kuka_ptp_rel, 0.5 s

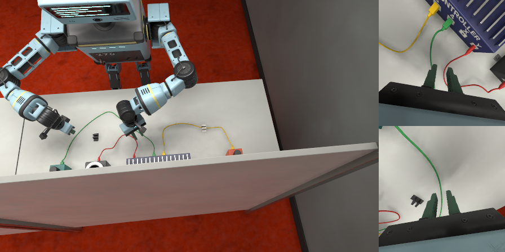R joints 106 50 -81 103 -88 93 -95, 483 -250 74, -11 8 -99, -55 -84 0, 23. L joints 124 22 -102 93 -95 83 -78, 550 96 96, 19 11 -98, 51 -86 0, 25. Torso joints 420. Base. Camera 1052 272 1341, -39 6 -92, 10 100 3

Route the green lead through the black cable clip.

R: PTP_REL {A1 -2.39, A2 -0.95, A3 -0.09, A4 -1.52, A5 0.67, A6 -2.45, A7 3.68}
R: GRIP(19.7)
L: PTP_REL {A1 -2.77, A2 -7.79, A3 4.27, A4 1.84, A5 7.65, A6 1.89, A7 42.78}
L: GRIP(21.7)
